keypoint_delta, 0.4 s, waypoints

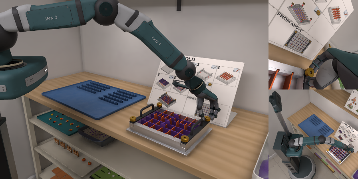R 305 395 794, 6 99 -15, 93 0 37, 23, tips 15 27 123, 20 67 126, 5 63 124. Base. Camera 1309, 0 33 95, 100 0 0

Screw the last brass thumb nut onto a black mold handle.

R484504517550490473509490468t503530489i502485495m501487494 B500500500
